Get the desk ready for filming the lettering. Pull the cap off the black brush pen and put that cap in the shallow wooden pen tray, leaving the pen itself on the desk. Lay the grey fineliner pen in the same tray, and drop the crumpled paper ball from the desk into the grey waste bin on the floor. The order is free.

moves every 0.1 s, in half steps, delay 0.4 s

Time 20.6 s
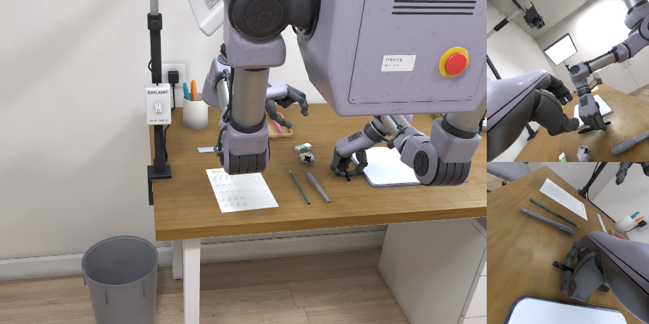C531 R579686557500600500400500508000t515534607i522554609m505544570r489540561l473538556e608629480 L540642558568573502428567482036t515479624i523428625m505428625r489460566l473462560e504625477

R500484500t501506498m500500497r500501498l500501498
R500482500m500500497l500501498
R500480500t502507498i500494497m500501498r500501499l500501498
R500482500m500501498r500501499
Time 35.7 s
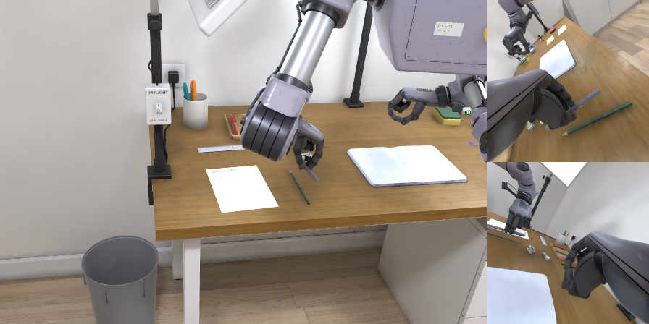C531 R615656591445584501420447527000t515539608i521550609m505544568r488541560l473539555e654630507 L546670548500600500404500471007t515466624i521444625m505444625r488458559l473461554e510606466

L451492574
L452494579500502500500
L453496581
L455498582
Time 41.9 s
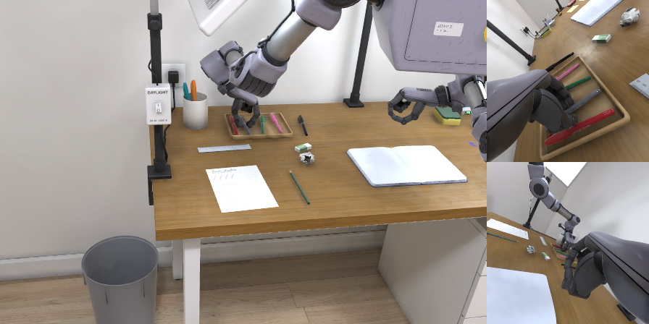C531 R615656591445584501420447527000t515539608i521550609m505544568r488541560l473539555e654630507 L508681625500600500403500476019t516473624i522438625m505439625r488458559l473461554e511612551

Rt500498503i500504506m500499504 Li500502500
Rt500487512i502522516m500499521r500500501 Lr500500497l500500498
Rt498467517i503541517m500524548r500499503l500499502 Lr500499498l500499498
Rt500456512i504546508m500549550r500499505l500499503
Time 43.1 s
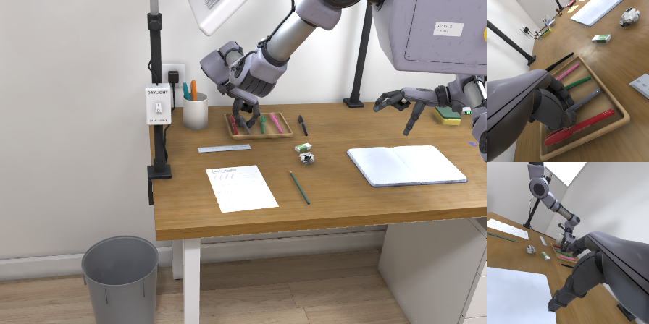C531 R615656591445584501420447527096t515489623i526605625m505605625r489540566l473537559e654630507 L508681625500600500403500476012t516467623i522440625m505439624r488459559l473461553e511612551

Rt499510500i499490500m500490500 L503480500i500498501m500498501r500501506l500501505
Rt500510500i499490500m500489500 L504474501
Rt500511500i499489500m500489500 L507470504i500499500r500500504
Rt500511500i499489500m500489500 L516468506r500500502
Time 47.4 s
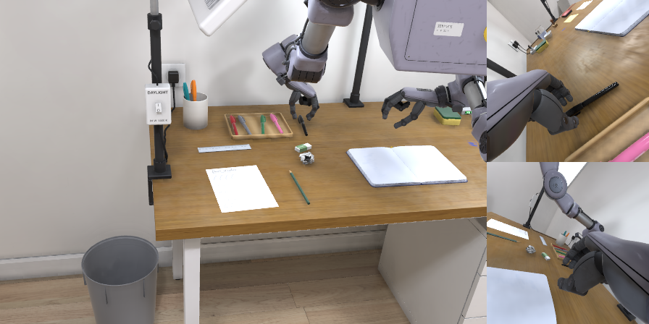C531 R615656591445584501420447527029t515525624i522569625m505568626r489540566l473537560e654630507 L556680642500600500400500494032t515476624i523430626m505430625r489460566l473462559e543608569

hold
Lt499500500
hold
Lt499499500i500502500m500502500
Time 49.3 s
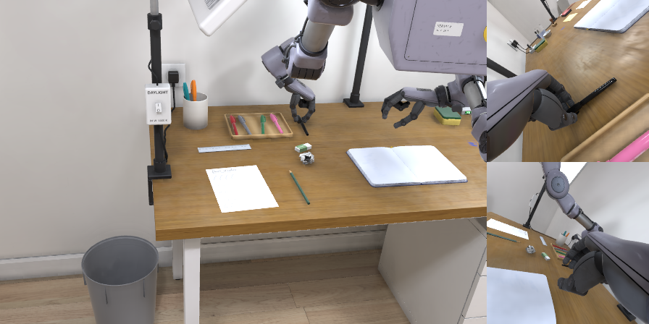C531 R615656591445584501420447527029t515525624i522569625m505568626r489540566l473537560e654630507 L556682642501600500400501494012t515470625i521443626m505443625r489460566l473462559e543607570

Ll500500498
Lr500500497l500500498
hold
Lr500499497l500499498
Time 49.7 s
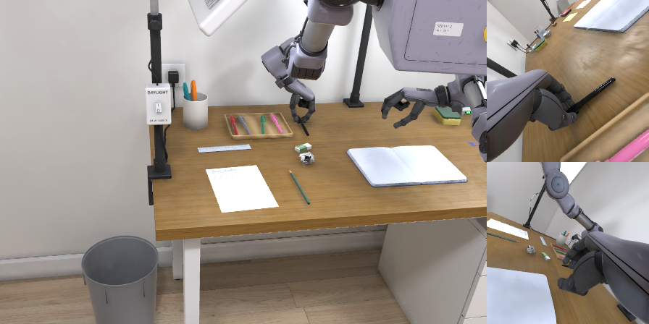C531 R615656591445584501420447527029t515525624i522569625m505568626r489540566l473537560e654630507 L556682642500600500400500494011t515469624i521442625m505444625r489460563l473462557e543607570

L503502497
L503500497
L501496498r500499499l500499498
L500494500
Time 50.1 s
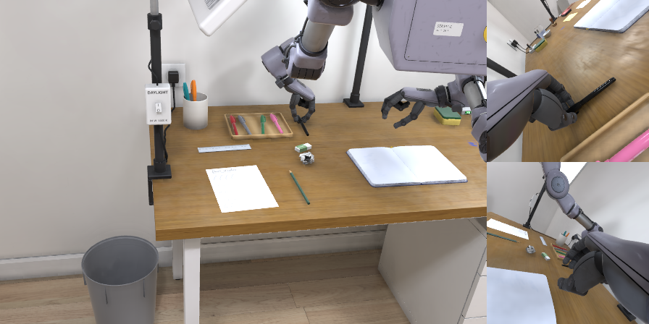C531 R615656591445584501420447527029t515525624i522569625m505568626r489540566l473537560e654630507 L556682642500600500400500494010t515469624i521442625m505444625r488459559l473462554e543607570

L499492502
L500494500
L500494500
L500494500
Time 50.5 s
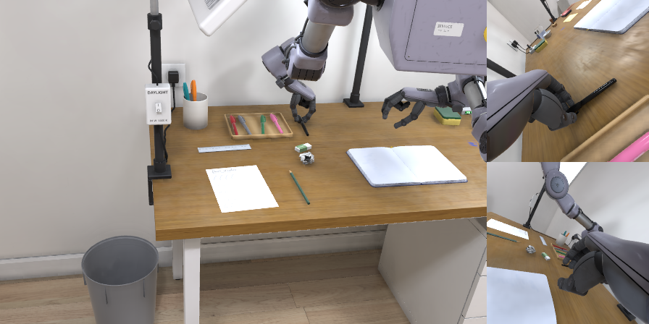C531 R615656591445584501420447527029t515525624i522569625m505568626r489540566l473537560e654630507 L556681642501600500400501494010t515468624i521442625m505444625r488458557l472460552e543608569

hold
hold
hold
R499500502 L503496500
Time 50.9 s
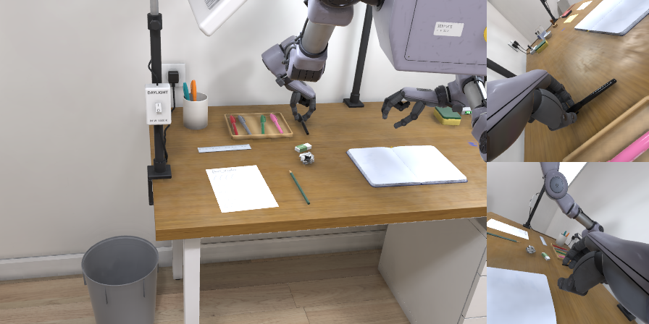C531 R615655591445584501420447527029t515525624i522569625m505568626r489540566l473537560e654630507 L556680642501600500400501494010t515468624i521442625m505444625r488458557l472460552e543608569

R499502504502498501500 L506490500
R498504509 L511486496
R497504510503496503500 L517482496500500497500
R495506512506496502500 L526480493501500493500
R494508516507494504500 L533480491501502490500
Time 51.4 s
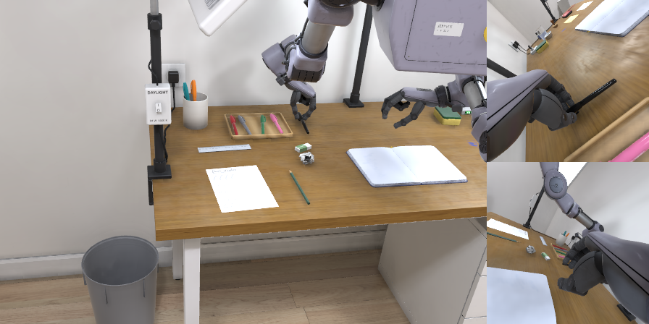C531 R615656591445583501420447527029t515525624i522569625m505568626r489540566l473537560e654630508 L556679642501600500400501494010t515468624i521442625m505444625r488458557l472460552e544609568

R495508519507494504500 L540484487500502487500
R495508522506494505500 L546486486501500483500
R492510522506494505500 L548490483500500482500
R492512522509492505500 L551492483500500479500
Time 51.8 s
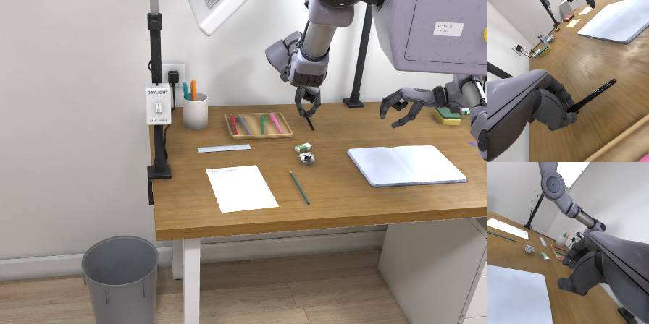C531 R614657594443582502420444522029t515525624i522569625m505568626r489540566l473537560e655630511 L561675641505600500400505494010t515468624i521442625m505444625r488458557l472460552e545611565

R491512524509492505500 L554492483501500477500
R491512524509492505500 L552492481502500478500
R489514522509492505500 L554496480501502477500
R489516519509492505500 L554498483501502477500
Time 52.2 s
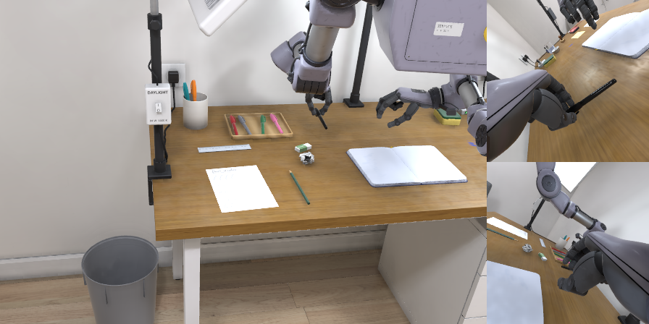C531 R612659599440580503421440515029t515525624i522569625m505568626r489540566l473537560e655629517 L572672637518598501402518494010t515468624i521442625m505444625r488458557l472460552e547615561

R490514518507494504500 L551500483501500477500t502492498
R491514516506494505500 L548502483501500477500
R491514514506494505500 L543502484501500480500
R493512515507494504500 L540502487501500483500
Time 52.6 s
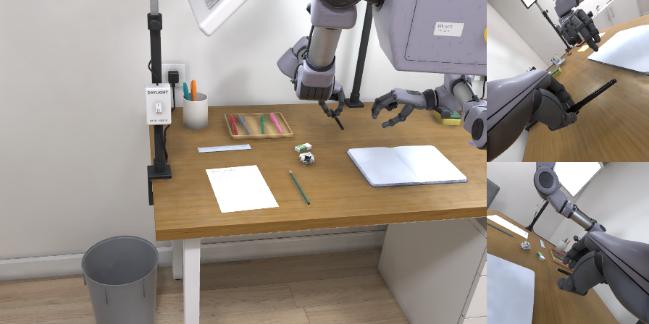C531 R610662603437577505423437506029t515525624i522569625m505568626r489540566l473537560e655628524 L584671634533594502406533495010t515468624i521442625m505444625r488458557l472460552e549617557

R494512510506496502500 L536502488500500484500
R494512508503496503500 L529502490500502487500
R495508503502496501500 L518500494501500490500
R497504503502498501500 L511500496
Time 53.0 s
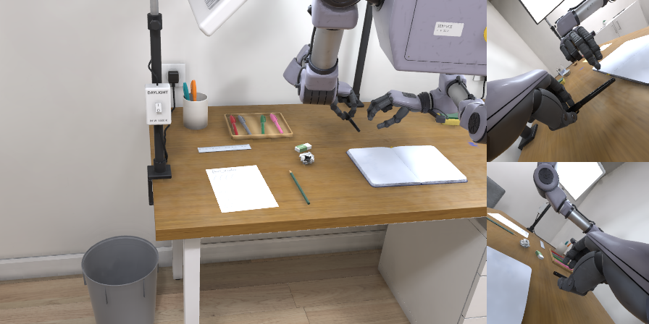C531 R608664607434575505425434500029t515525624i522569625m505568626r489540566l473537560e655627529 L594671630546589503411546496010t516468624i521442625m505444625r488458557l472460552e552619554

L505502497500500497500
R500502500
hold
hold
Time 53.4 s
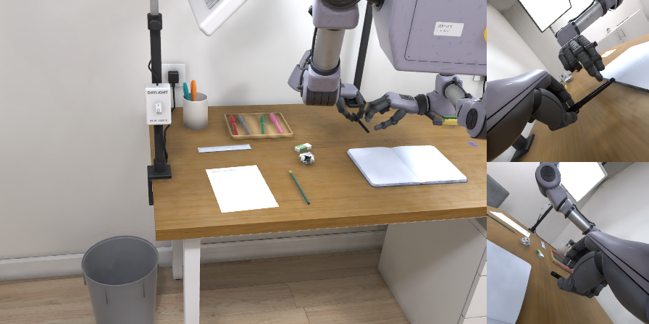C531 R607666608433574505426433497029t515525624i522569625m505568626r489540566l473537560e655627532 L599671629552585503415552496010t516468624i521442625m505444625r488458557l472460552e553619554

Lt500493498i500504499m500503499
hold
Rt500503500i500497500m500497500
R502502501501496498500t500504499i500498499m500497499l500500499
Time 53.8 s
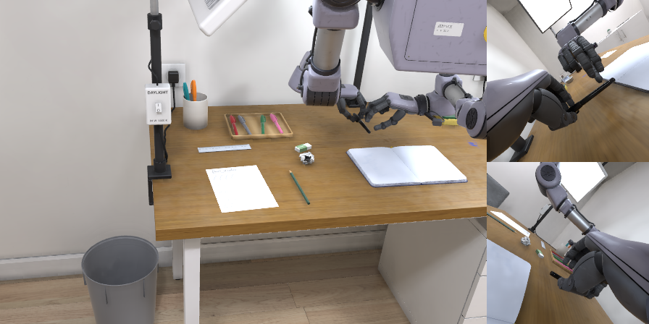C531 R607666608433574505426433497029t515525624i522569625m505568626r489540566l473537560e655627532 L599671629553585502415553496010t516468624i521442625m505444625r488458557l472460552e553619554

R500506503501494498500t500501500i500499500m500498500
R498508506500492500500t500501500m500499500
R493510505500490500500t500504499i500498500m500497499r500500499
R493510505500488500500t500501500i500498500m500499500r500499500l500500501
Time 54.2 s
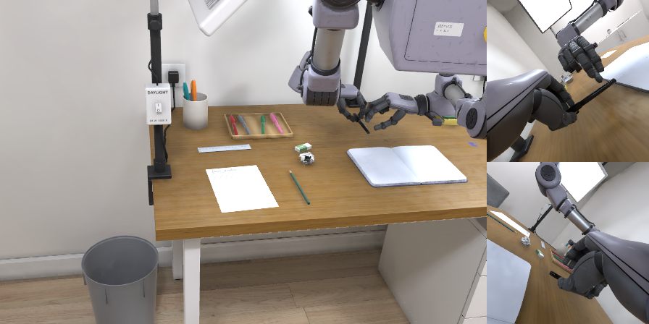C531 R607667608433574505426433496024t515527624i522567625m505566625r489540566l473537560e655626532 L599671629553585502415553496010t515468624i521442625m505443626r488458557l472460552e553619554

R492512504500488500500t500502500m500499500r500500499l500500501
R493510502500490500500t500498501m500501500r500500501
R493510502m500501500
R492510501501498498500
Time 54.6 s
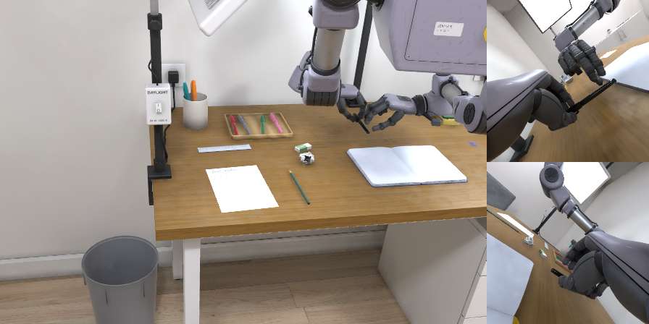C531 R606669608433574500426433491020t515530623i522566625m505564625r489540566l473537559e654625538 L599671629553585502415553496010t515468624i521442625m505443626r488458557l472460552e553619554

R493508499
R494506500
hold
hold
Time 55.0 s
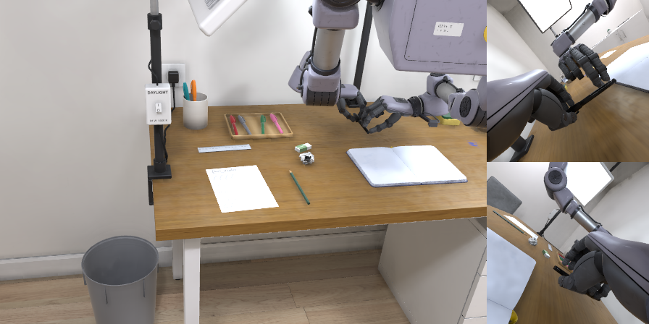C531 R604671609433574498427433487022t515529624i522565625m505565625r489540566l473537560e653623542 L599671629553585502415553496010t515468624i521442625m505443626r488458557l472460552e553619554

hold
hold
R498502499
R497502500t500502500i500499500m500499500
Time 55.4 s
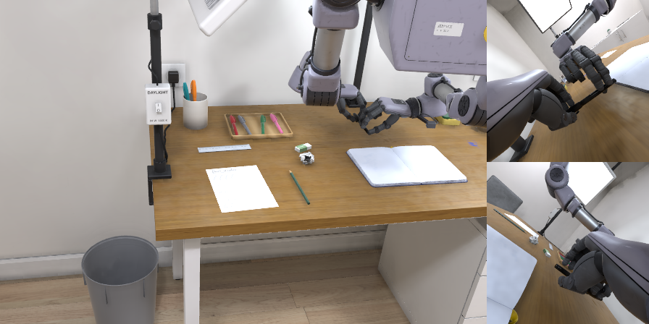C531 R604672609433574498426434487022t515529624i522565625m505565625r489540566l473537560e653623542 L599671629553585502415553496010t515468624i521442625m505443626r488458557l472460552e553619554

Rt500505500i500496500m500495500
Rt500505500i500496500
Rt500505500i500495500m500495500
Rt500504500i500495500m500495500
Rt500504500i500495500m500495500
Rt500505500i500495500m500495500
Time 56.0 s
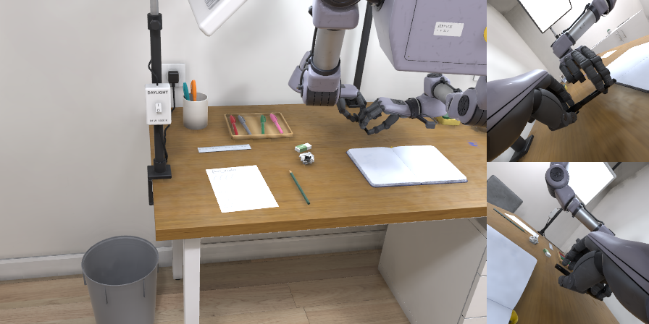C531 R603672609433574498426434487016t515532624i522563625m505562625r489540566l473537560e653623542 L599671629553585502415553496010t515468624i521442625m505443626r488458557l472460552e553619554

Rt500500499i500495500m500500499
Rt500504499i500499500m500498499r500500499
Rt501509497i500498498m500496498r500500497l500500498
Rt501510497
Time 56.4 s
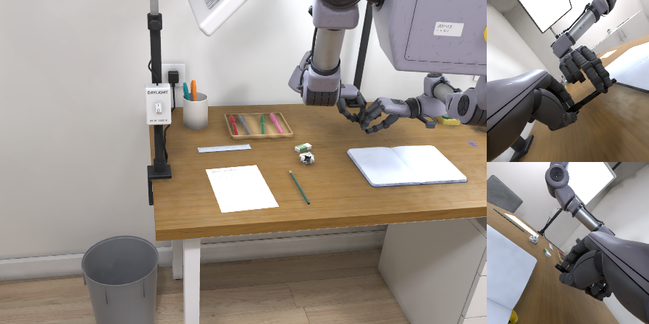C531 R603672609433574498426434487008t515535625i521558625m505557626r489540566l473537560e653623542 L599671629553585502415553496010t515468624i521442625m505443626r488458557l472460552e553619554

Ri500496498r500500497l500500497
Rt501508498m500495498r500500497
Rr500500497l500500498
Rr500500497l500500498
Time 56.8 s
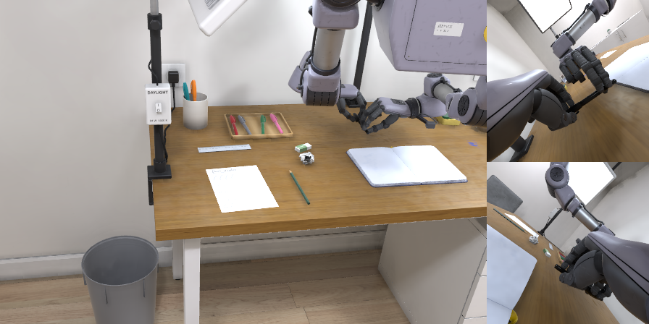C531 R603672609433574498426434487006t515536625i521557625m505557625r489540565l473538559e653623542 L599671629553585502415553496010t515468624i521442625m505443626r488458557l472460552e553619554

Rt501510497r500501497l500500498 Lt500491498i500505498m500505498
Rt502515495i499493498m500493497l500500498 Lt500487496i500507497m500507497
Rm500492497r500501498l500501498 Lt500486496
Rr500501498l500501498 Lt501485496m500507497r500499499
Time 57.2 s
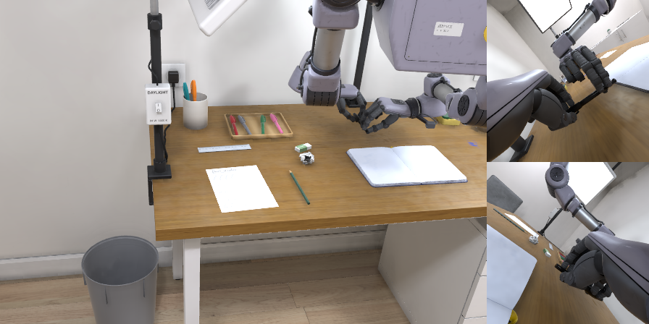C531 R603672609433574498426434487006t515536625i521557625m505557625r489540561l473538556e653623542 L599671629553585502415553496010t515468624i521442625m505443626r488458557l472460552e553619554

Rm500492496l500501498
hold
Rr500501499l500501499 L499500502
L499500504
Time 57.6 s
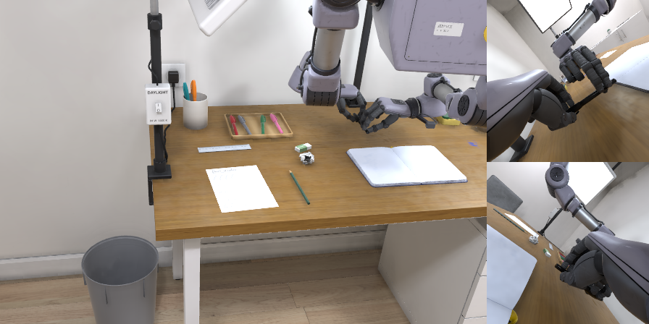C531 R603672609433574498426434487005t515537624i521557625m505556626r488541558l473538554e653623542 L599671629553585502415553496009t514468624i521443625m505444626r488458557l472460552e553619554

hold
L499498504
L499498504
L498500506
hold
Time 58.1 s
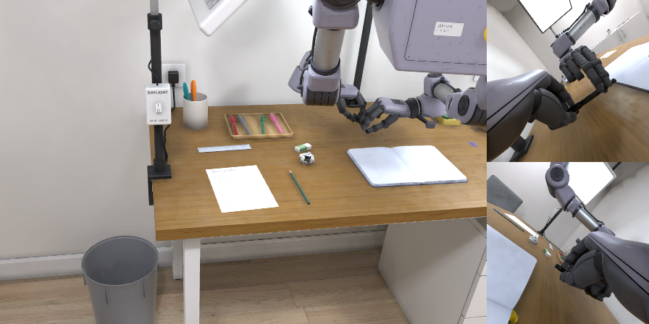C531 R603672609433574498426434487005t515537624i521556625m505556625r488543556l472539552e652623542 L599671629553585502415553496009t515467624i521443625m505444626r488457556l472460552e553619554

L499498504
L499498504
hold
hold
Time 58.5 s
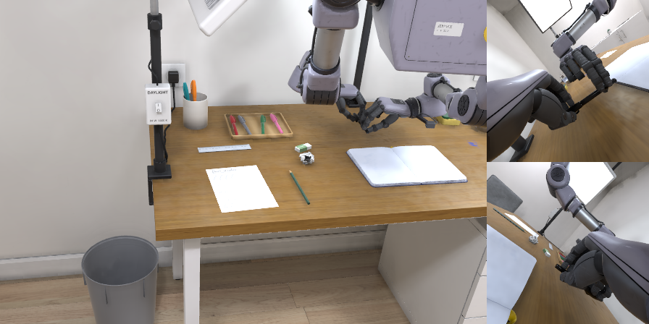C531 R603672609433574498426434487005t514536624i521556625m505556625r488543556l472539552e653623542 L599671629553585502415553496009t515467624i521442625m505444626r488457556l472460552e552618555

Rt503517494i499492497m500491496l500501499 Lt500484495i499509498m500509496l500499499
Rt503519493 L500498506t501483494i499510497m500510495
Ri499491497 L499498507t501482494
L498498509
Rm500490495
L500500503
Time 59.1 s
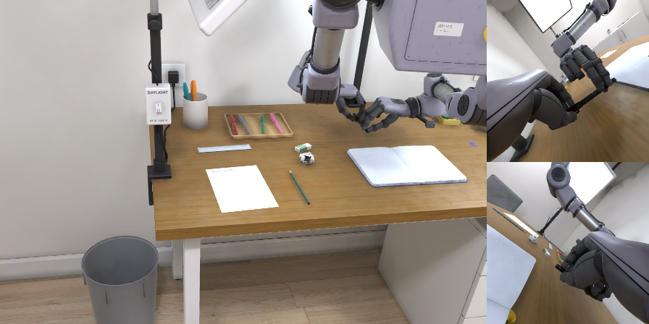C531 R603672609433574498426434487005t514537624i521556625m505556625r488543556l472540551e652623543 L599671630553585502415553496009t515467624i521442625m505444626r488457556l472460551e552618555

hold
hold
hold
hold
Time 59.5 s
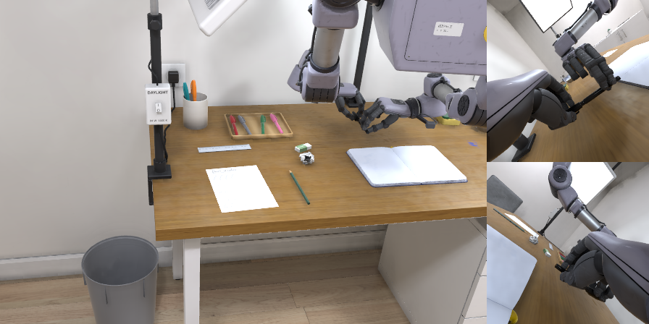C531 R603672609433574498426434487005t515537624i521556625m505556625r488543556l472540551e652623542 L598671631553585502415553496008t515467624i521443625m505444626r488457556l472459551e552617556

Rt503516494i499493497m500492496 L499500502t501485495i499508497m500508496
Rt502514495 L499500504t501487496i500507497m500507497
Rt502513496i500494498m500493497 L499500507t501488496
Rt502512496i500495498m500494497 L498500509t501489497i500505498
Rt502511496 L498500512t501490497m500506497
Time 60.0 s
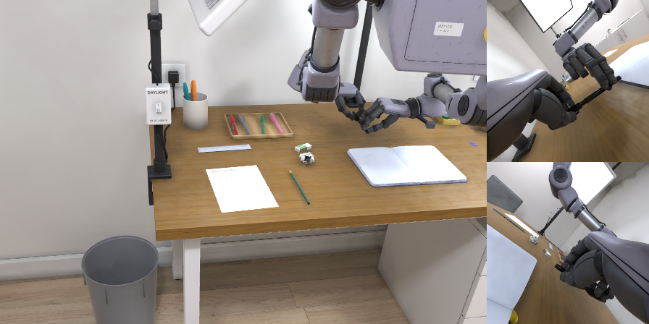C531 R603672609433574498426434487005t515537624i521556625m505556625r488543556l472540551e653623542 L599671631553585502415553496008t515467624i521443625m505444626r488457556l472459551e552617557

Rt502511497 L498500514
Rt501510497 L499498517
Ri500496499m500495498 L496500517t501490497i500504499m500505498
L495500519
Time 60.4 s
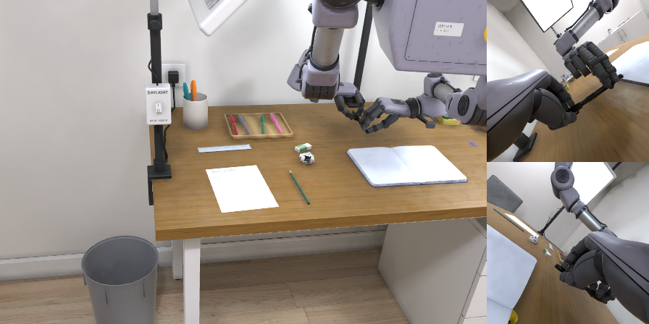C531 R603672609433574498426434487005t515536624i521557625m505556625r488543556l472540551e653623542 L598671633553585502415553496009t515468624i521443625m505444626r488457556l472459551e552616559

L497500519
L499498520
Rt501510497 L497500519t500491497
L496500517
